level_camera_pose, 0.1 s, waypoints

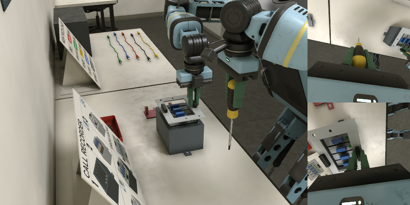R 119 558 1017, 0 100 0, 97 -1 25, 11. L 183 390 721, 1 100 0, -26 0 97, 29. Base. Camera 702, -2 48 88, 100 4 0
R530639504500600500597499525011 L546598430501600500474500597029 B500500500

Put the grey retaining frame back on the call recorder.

R530640504500600500596499527000 L546597430500600500473500596000 B499500500
